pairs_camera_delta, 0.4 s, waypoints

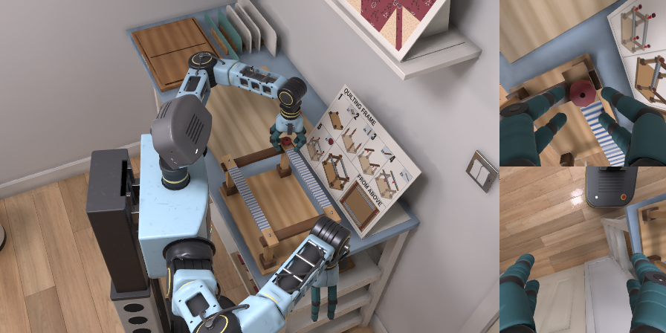R 157 283 1232, -2 65 76, -11 -76 64, 112, tips 19 -66 131, 19 66 131, -19 66 131, -19 -66 131. L 120 -72 1702, -1 65 76, 100 3 -1, 42, tips 19 29 131, 19 -29 131, -19 -28 131, -19 29 131. Base. Camera 2259, 1 -65 -76

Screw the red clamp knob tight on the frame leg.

R: position x=+0 y=+0 z=+0 | L: position x=+16 y=-7 z=+7 rotation rx=+0.8 ry=-40.3 rz=-47.3 grip=+1 thumb thumb_x=+0 thumb_y=+0 thumb_z=+0 index index_x=+0 index_y=+0 index_z=+0 middle middle_x=+0 middle_y=+0 middle_z=+0 ring ring_x=+0 ring_y=+0 ring_z=+0 | base forward=+0 left=-1 turn_left=+0.0
